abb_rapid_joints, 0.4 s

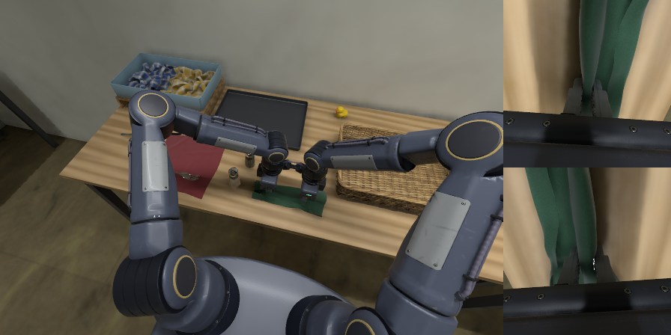R joints -4 53 19 103 -52 45 -30, 445 -63 15, 0 0 -100, 100 0 0, 19. L joints 17 65 49 102 -76 67 -18, 445 62 15, 0 0 -100, -100 0 0, 12. Torso joints 569. Base. Head 15 55. Camera 43 19 711, 55 15 -82, 26 -97 0
T_ROB_R: MoveAbsJ [-3.7,52.9,18.7,102.5,-51.7,45.4,-30.4], vmax, fine, tool0;
T_ROB_R: g_MoveTo 18.6;
T_ROB_L: MoveAbsJ [16.9,65.1,49.2,102.4,-76.0,66.9,-18.2], vmax, fine, tool0;
T_ROB_L: g_MoveTo 11.8;
Set_torso [568.5];
Set_base [0.0,0.0,0.0];
Set_head [15.1,55.0];

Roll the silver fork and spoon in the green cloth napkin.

T_ROB_R: MoveAbsJ [-3.7,52.9,18.8,102.3,-51.6,45.6,-30.6], vmax, fine, tool0;
T_ROB_R: g_MoveTo 14.9;
T_ROB_L: MoveAbsJ [16.9,65.1,49.1,102.6,-76.0,66.8,-18.0], vmax, fine, tool0;
T_ROB_L: g_MoveTo 8.8;
Set_base [0.0,0.1,0.0];
Set_head [15.2,54.9];
